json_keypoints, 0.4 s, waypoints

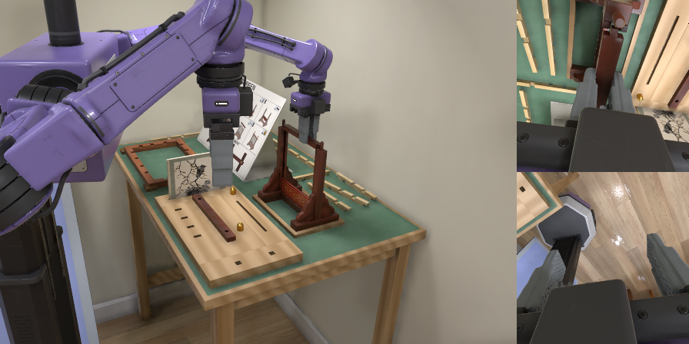R 349 -383 367, 0 0 -100, 0 -100 0, 94. L 605 101 218, 0 0 -100, -94 -35 0, 17. Base. Camera 318 -1022 653, 13 90 -43, 99 -13 3
{"right": {"points": [348.9, -382.8, 487.0, 348.9, -325.7, 367.0, 349.1, -439.7, 367.0]}, "left": {"points": [604.9, 100.7, 337.6, 587.7, 94.3, 217.6, 622.2, 107.2, 217.6]}, "base": [0.0, 0.0, 0.000]}

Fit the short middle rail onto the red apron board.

{"right": {"points": [348.9, -382.9, 487.0, 348.8, -325.8, 367.0, 349.0, -439.8, 366.9]}, "left": {"points": [604.4, 99.3, 234.1, 595.3, 95.9, 114.1, 614.0, 102.9, 114.1]}}
